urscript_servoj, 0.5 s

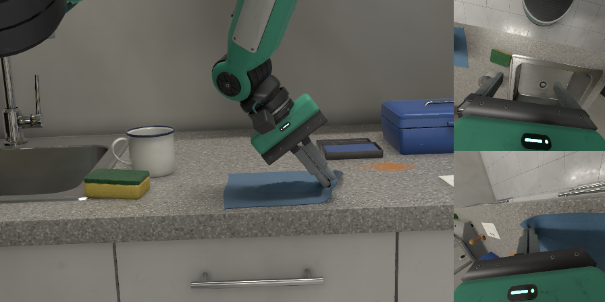R joints -55 133 12 101 77 -63 50, 535 -575 943, -1 -59 -81, 0 81 -59, 2. L joints 101 3 -84 79 100 -98 77, 569 -102 1181, 0 0 -100, 0 100 0, 110. Torso joints 693. Camera -448 -442 1221, 97 2 -23, 1 -100 -4
servoj([-0.9608, 2.3209, 0.2162, 1.7595, 1.3376, -1.1014, 0.8712]) # right
rq_move(251) # right
servoj([1.7705, 0.0546, -1.4689, 1.3732, 1.7441, -1.7184, 1.3429]) # left
rq_move(0) # left
set_torso([0.693])

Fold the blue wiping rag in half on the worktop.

servoj([-1.1021, 2.4204, 0.3499, 1.7771, 1.2399, -1.3304, 1.0538]) # right
rq_move(255) # right
servoj([1.7709, 0.0542, -1.4686, 1.3741, 1.7442, -1.7184, 1.3443]) # left
